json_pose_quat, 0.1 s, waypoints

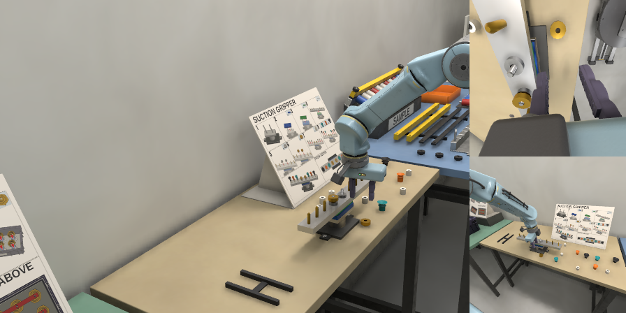R 578 -27 107, 2 -10 -100, -99 -16 0, 38. Base. Camera 28 1241 715, 56 -76 -34, -81 -58 -5
{"arm": {"position": [0.578, -0.027, 0.107], "rotation": [0.031, 0.760, -0.648, 0.038], "gripper": 0.038}, "base": [0.000, 0.000, 0.000]}

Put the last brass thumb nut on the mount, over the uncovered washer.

{"arm": {"position": [0.569, -0.034, 0.101], "rotation": [0.026, 0.892, -0.449, 0.054]}}
